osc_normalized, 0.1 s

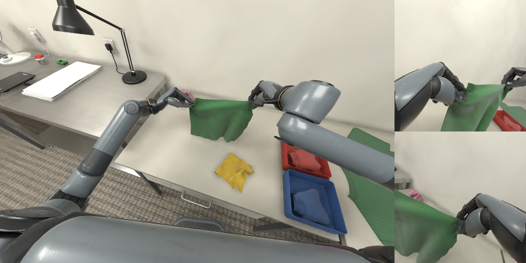R 527 -155 1095, 31 19 -93, 95 -6 31, 0, tips 19 46 121, 24 57 125, 6 44 123, -14 43 56. L 556 81 1052, -4 -94 -34, -92 17 -36, 0, tips 16 -38 125, 24 -51 125, 6 -49 124, -14 -43 56. Base. Head 6 52. Camera 125 8 1420, 61 6 -79, 10 -99 0

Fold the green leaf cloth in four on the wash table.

[-0.001, 0.004, -0.001, -0.043, 0.010, -0.014, 1.00, 0.000, 0.000, 0.000, 0.000, 0.000, 0.000, 0.000, 0.000, 0.000, 0.000, 0.000, 0.000, 0.001, 0.001, -0.005, -0.028, -0.003, 0.000, 1.00, 0.000, 0.000, 0.000, 0.000, 0.000, 0.000, 0.000, 0.000, 0.000, 0.000, 0.000, 0.000, 0.000, 0.000, 0.000, 0.000, 0.000]
